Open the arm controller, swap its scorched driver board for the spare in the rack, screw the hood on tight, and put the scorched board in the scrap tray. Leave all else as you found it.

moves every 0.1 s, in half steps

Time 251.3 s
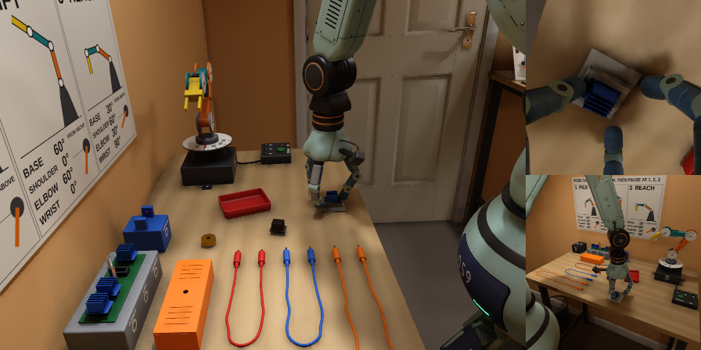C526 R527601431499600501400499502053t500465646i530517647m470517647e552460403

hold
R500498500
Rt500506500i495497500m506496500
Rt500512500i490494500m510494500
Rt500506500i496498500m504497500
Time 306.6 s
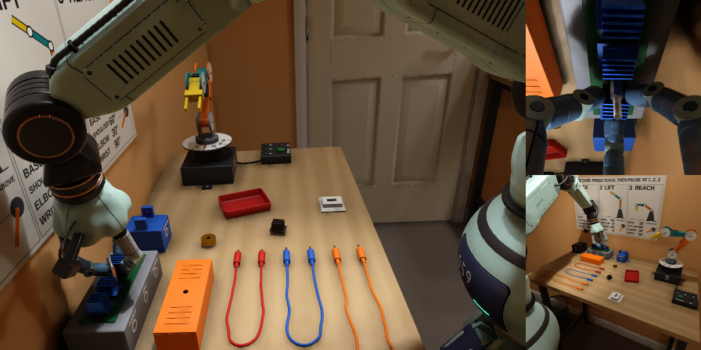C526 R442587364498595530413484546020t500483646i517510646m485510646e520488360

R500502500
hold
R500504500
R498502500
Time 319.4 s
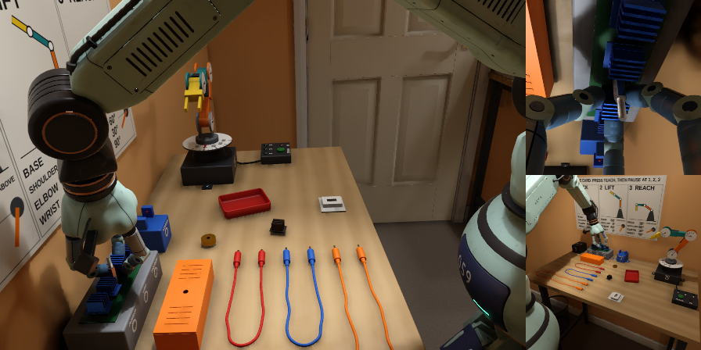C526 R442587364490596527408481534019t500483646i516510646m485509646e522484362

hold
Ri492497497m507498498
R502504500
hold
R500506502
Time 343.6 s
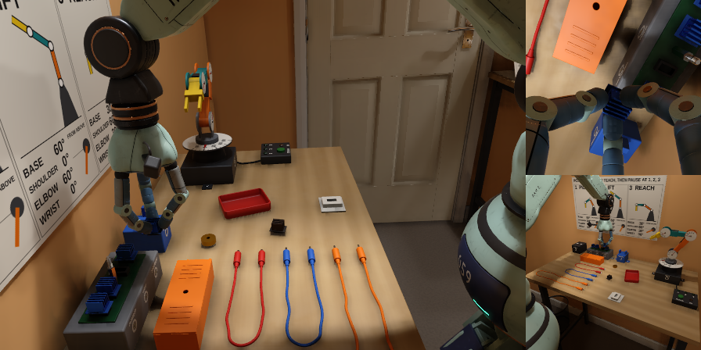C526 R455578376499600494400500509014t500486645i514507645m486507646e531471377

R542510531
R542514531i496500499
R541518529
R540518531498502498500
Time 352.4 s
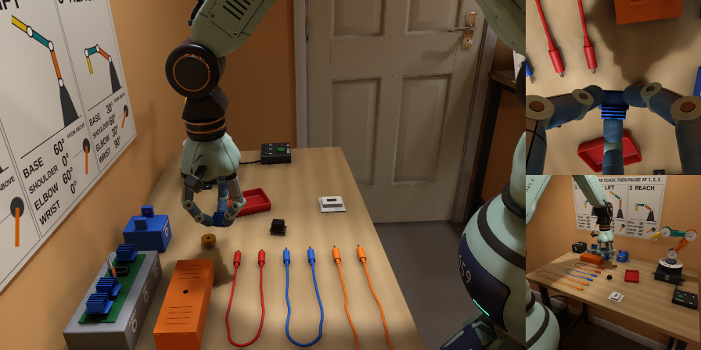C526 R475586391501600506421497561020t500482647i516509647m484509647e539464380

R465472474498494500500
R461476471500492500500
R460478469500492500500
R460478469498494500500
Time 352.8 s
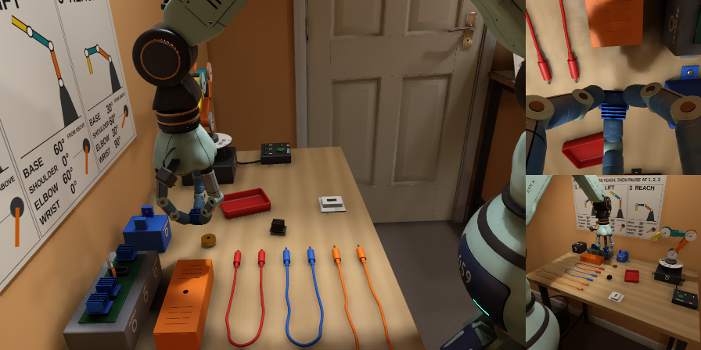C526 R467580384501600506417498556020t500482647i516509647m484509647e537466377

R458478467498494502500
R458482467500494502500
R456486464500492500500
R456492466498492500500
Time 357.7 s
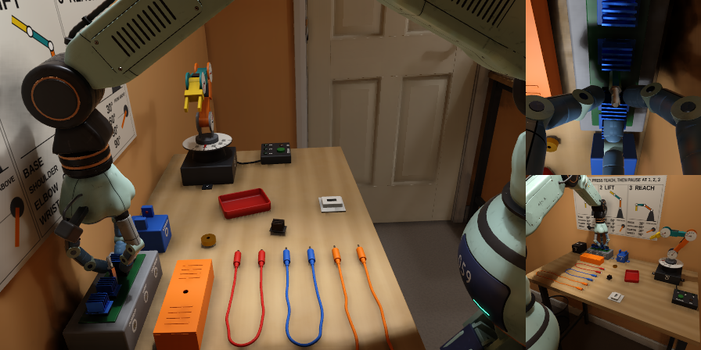C526 R442586364499600505412497548020t500483646i516509646m484509646e520486368

Rt500501499i498499499m502499499
Rt500499500i501500500m499501500
Rt500498500i502501500m499501500
R500500502i501501500m499501500
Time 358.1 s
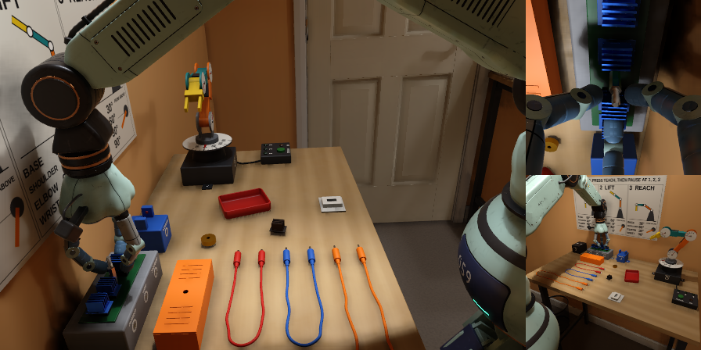C526 R442586364499600505412497548023t500481646i518510647m483510646e520486368

R502498502
Rt500498500i501501500m497502501
R500498500
R500496500m496502500
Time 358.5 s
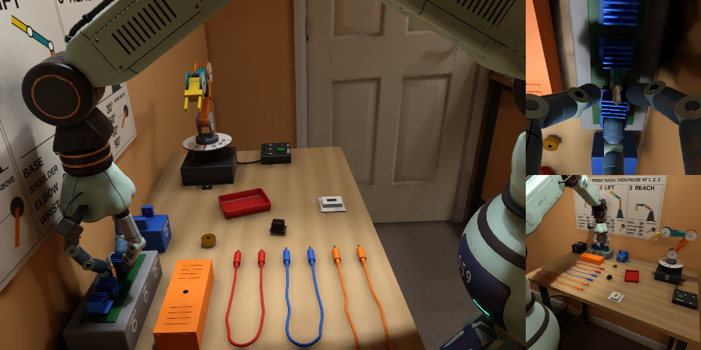C526 R442586364499600505412497548025t500479646i518511647m483510646e520486368

R500494500
R498492500m497501500
R498492500m500500501
R500492500m501499500
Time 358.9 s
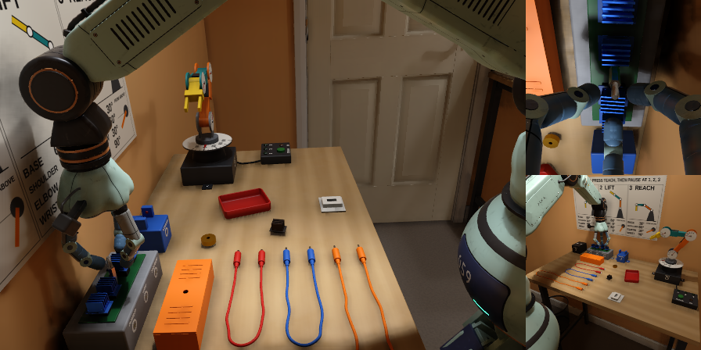C526 R441584364499600505412497548028t500479646i519511647m479512647e521485368

R502492500t500499500
R502492502
R500494502
R498494502
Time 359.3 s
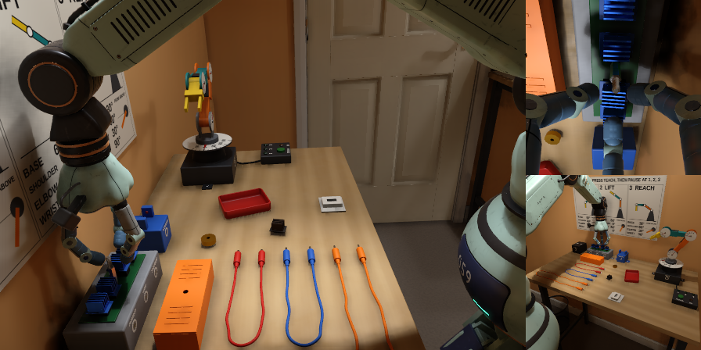C526 R442583365499600505412497548028t500478646i519511647m480511646e521485369

Ri501500500
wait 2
R500500502t500505500i495497500m504498500
R500500502498500500500i495497500
R500500502496500499500t500505500i495497500m504498500
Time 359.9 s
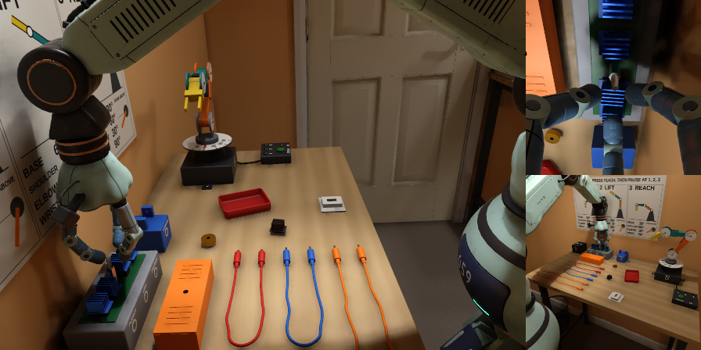C526 R441582365500600504412498548022t500481646i516509647m483510646e521485369

R499500504496500501500t500505500i495497500m504498500
R497500503496502501500t500505500i495497500m504498500
Rt500505500i495497500m504498500
R500500498498500500500t500505500i495497499m504498500
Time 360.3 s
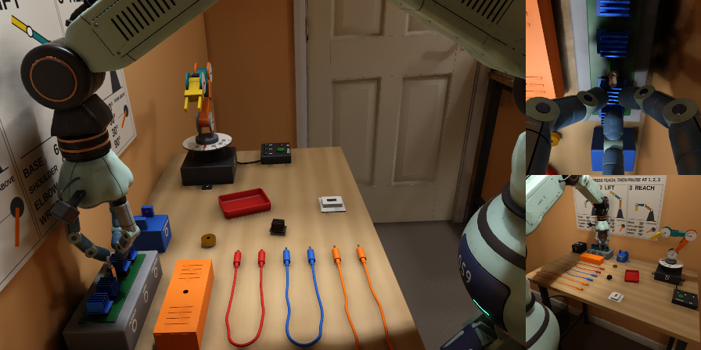C526 R441582366499600501413499549011t500487647i511506647m487508647e521485370

R500502498t500505500i495497499m504497500
Rt500505500i495497500m504497500
R500504502t500505500i496498500m504497500
Rt500505500i496498500m505498500
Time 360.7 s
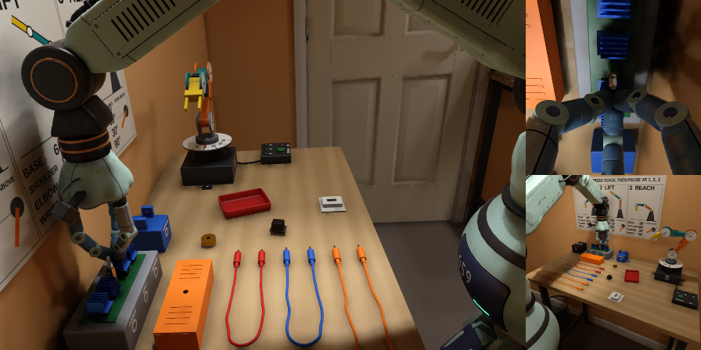C526 R441583365499600501413499549001t500492647i506504647m491505647e521485370

R500504500m505497500
R500506500t500507496i492494495m508496495
R500508500t500516491i480488486m519489487
R500510498t500524484i472483476m528484477
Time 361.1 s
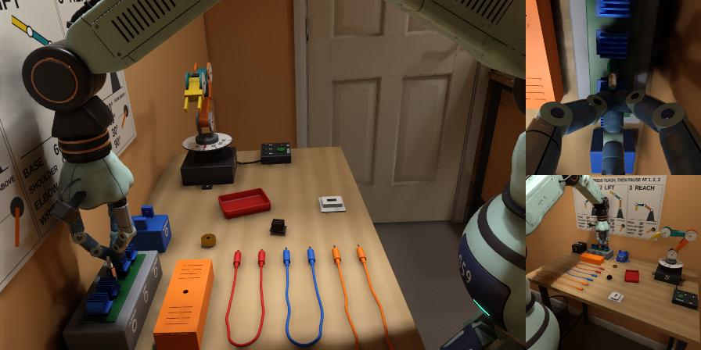C526 R441583366499600501413499549000t500493647i506504647m493504647e521485370

Rt500528480i467480469m532482471
R502508500t500527481i468480470
R502510500m531482472
hold
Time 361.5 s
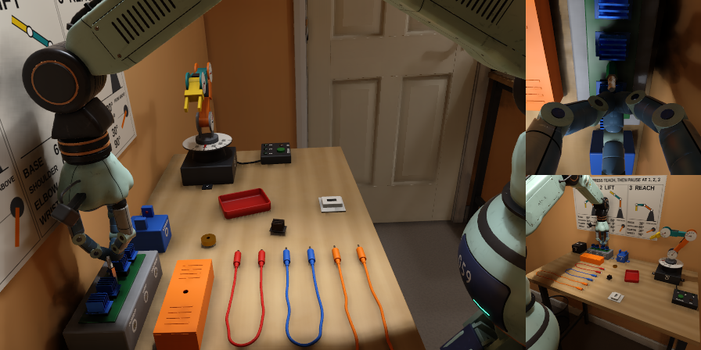C526 R441583365499600501413499549000t500495647i505504647m494503646e521485370

R502512500
hold
R502512502
R502514502
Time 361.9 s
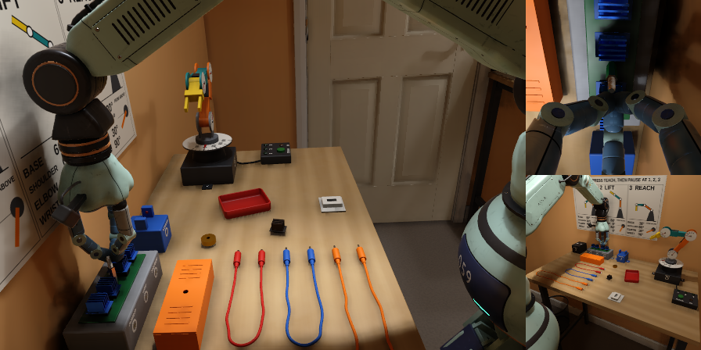C526 R441584365499600501413499549000t500495647i505504647m494503646e521485370

hold
hold
hold
hold
hold
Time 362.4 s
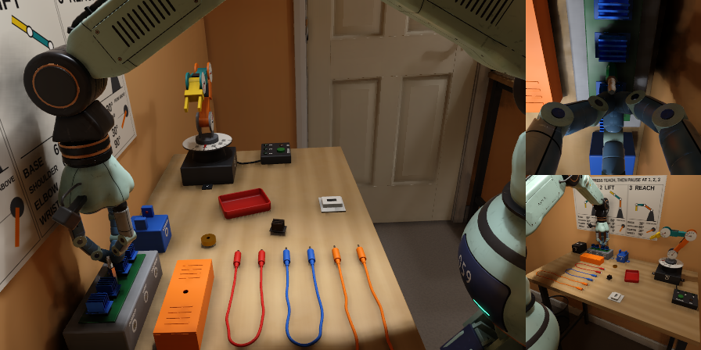C526 R441584365499600501413499549000t500495647i505504647m494503646e520485370

R503502503
R503494503
R508484502
R513474499500498500500
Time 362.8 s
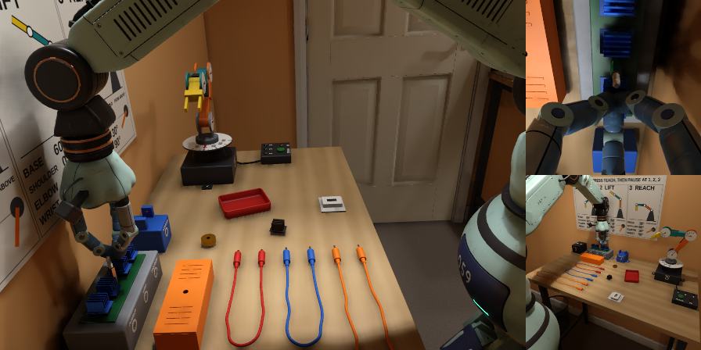C526 R442582366499600501413499548000t500495647i505504647m494503646e521484370

R524474493500488502500
R535480489502478502500t500526482i469481471m530482473
R540492486502474502500t500509492i484490486m515491487
R542504484502472502500t500476502i517509501m482510501
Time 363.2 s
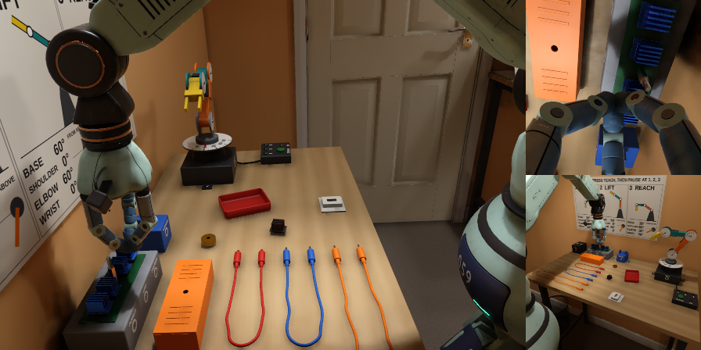C526 R449579364497600501407497536000t500495647i505504647m494503646e527476369

R542512486501472504500t500456501i543524500m460523501
R540516486499472504500t500453501i544526501m458525502
R537520487500472502500t500467498m468519499
R533526489502472502500t500485498m485509498
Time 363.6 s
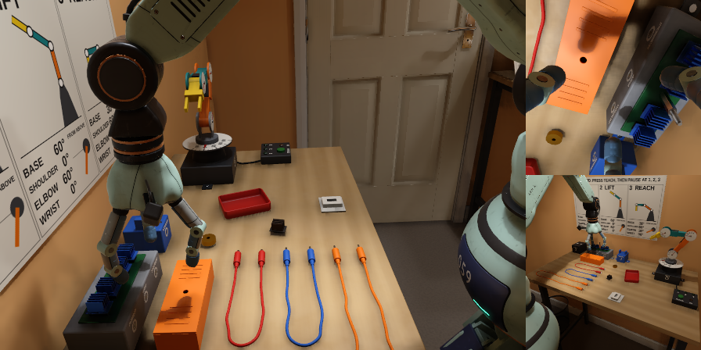C526 R457582361494600501401494515088t500447647i545526647m456525648e532470368

R528532492502476502500
R524538495500484502500i502501500
R517542495500492500500
R511546496
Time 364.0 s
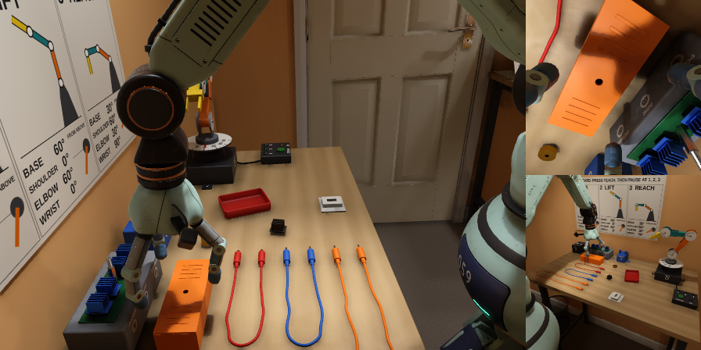C526 R463591359493600500400493502100t500442646i550529647m450529646e532470368

R505544497
R502538498
R502532498
R502526500
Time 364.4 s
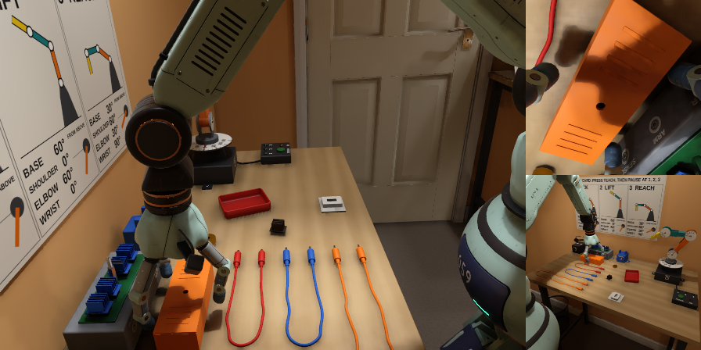C526 R464600359493600500400493502100t500442646i550529647m450529646e529475367

R500518500
R500512500
hold
hold
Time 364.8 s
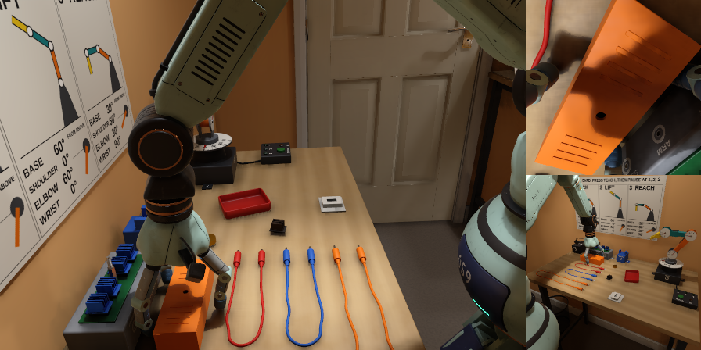C526 R464602359493600500400493502100t500442646i550529647m450529646e527476367

hold
R500498500500500502500t500506500i496497500m505497500
R500496500t500512500i491494500m510494500
Rt500512500i490494500m511494500
Ri490494500m511494500
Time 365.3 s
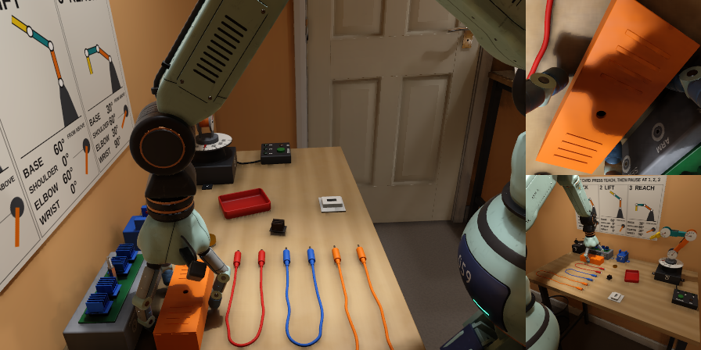C526 R464601359492600500400492502085t500450646i545526647m456525646e528476367

Rt500511500i490494500m510494500
Rt500502500i496498500m503498500
Rt500509499i490494498m510493498
Rt500515497i483489495m517489495
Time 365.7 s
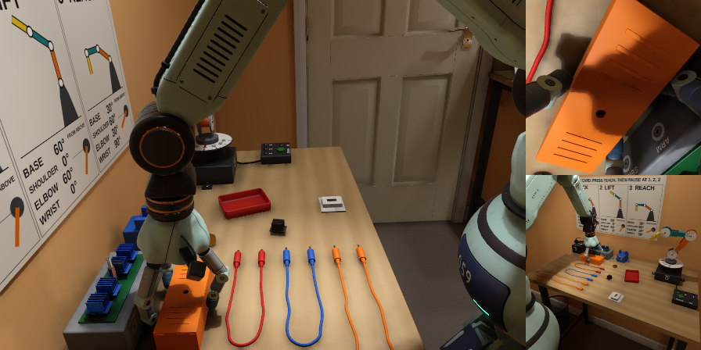C526 R464601359492600500400492502072t500454647i537523647m463523647e528475367

Rt500517496i482488494m519488494
Rt500522495i482487494m519486494
Rt500523495i488487496m512487496
Rt500521495i492487497m507487497
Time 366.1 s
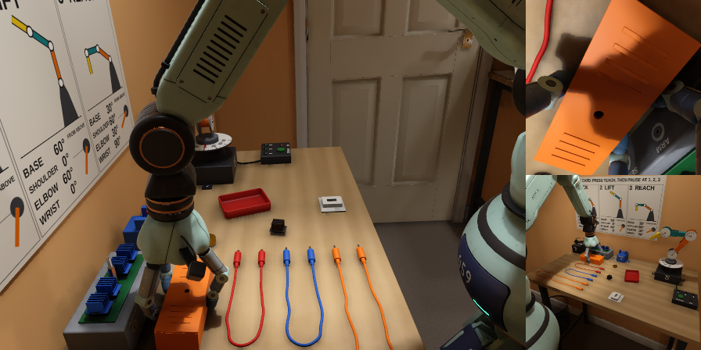C526 R464601359492600500400492502056t500455647i524520644m477520644e528476367

Ri495487497m505487497
hold
Ri495486497m505485497
hold
Ri496485497m504484497
hold
R500498500
R500494500t500522495i497485497m503484497
R500488500
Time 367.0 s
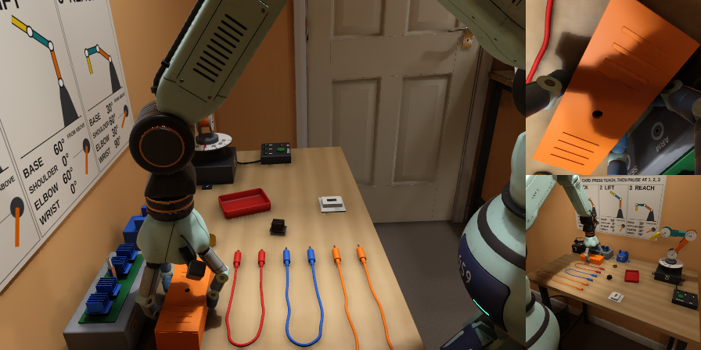C526 R464601359492600500400492502056t500454647i525519644m476519645e528475367

R500478500
R500470502i498485497m502484496
R500462502
R500458500i499485497m501484497
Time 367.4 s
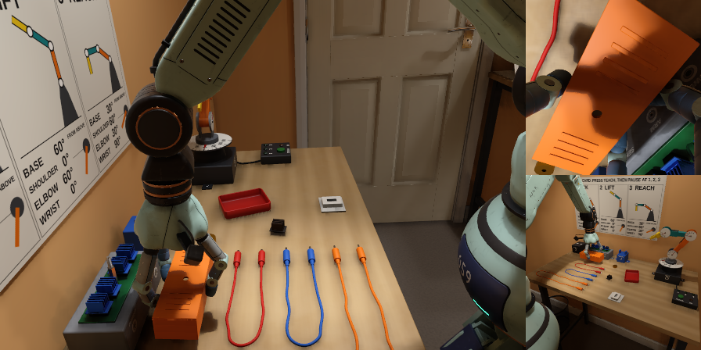C526 R463594359492600500400492502056t500454646i525519644m476519645e531472367

R498456500
R494458499i500485497m500484497
R490458500
R487458501
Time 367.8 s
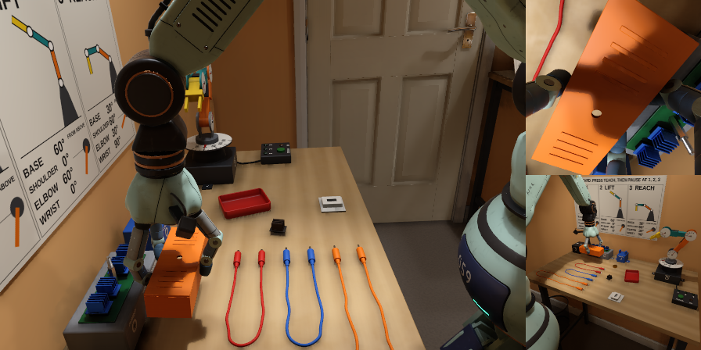C526 R462585359492600500400492502056t500453647i525518644m476518645e535468368

R481458502
R477464501i490490496m510490495
R471470502
R469474502
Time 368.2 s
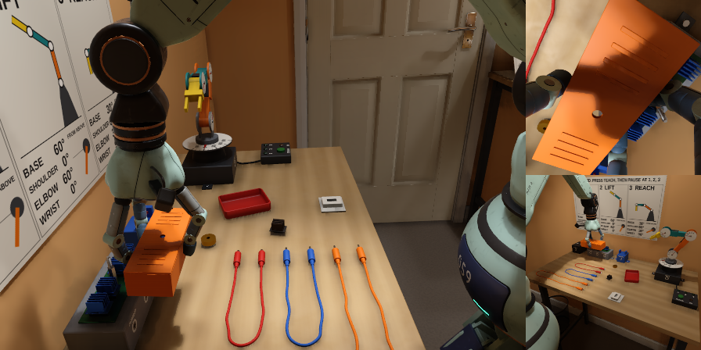C526 R458577359492600500400492502056t500454646i524519644m476519644e535467368

R465480503
R461482502
R459488501
R459496501i492488496m508487496
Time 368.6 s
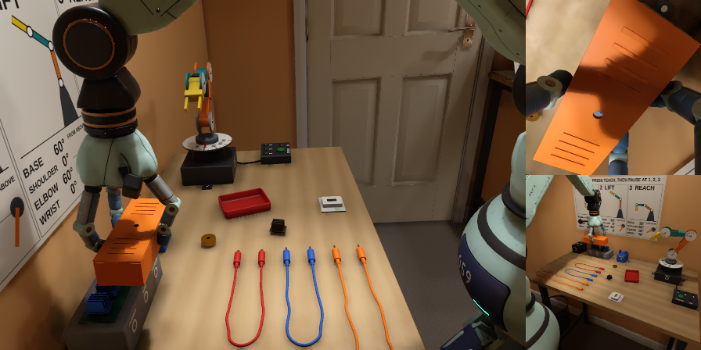C526 R449573359492600500400492502055t500454646i524520644m477520644e531471368

R459500501
R465504503
R471506504
R475506501
